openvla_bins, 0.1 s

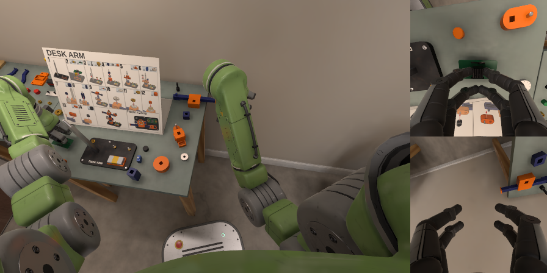R 100 -131 673, 23 -5 97, -92 -35 20, 60, tips 18 -38 146, 18 38 146, -18 38 146, -18 -38 146. L -556 -2 774, 0 49 87, -95 -27 15, 14, tips 18 13 147, 18 -17 146, -18 -5 143, -18 6 143. Base. Camera 720, 0 -49 -87

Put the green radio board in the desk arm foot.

128 128 128 128 128 128 122 128 128 128 128 128 128 128 128 128 128 128 128 136 115 116 128 127 126 0 128 129 129 128 127 128 128 127 128 128 129 128 128 128 128
